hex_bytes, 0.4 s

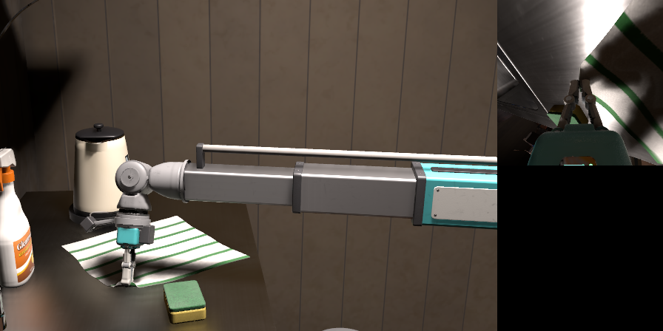R -232 549 1029, -7 92 -38, 14 39 91, 3. Camera 1486, 0 30 96, 100 0 0

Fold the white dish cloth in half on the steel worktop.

8E58135C5CAC7F9812ED8
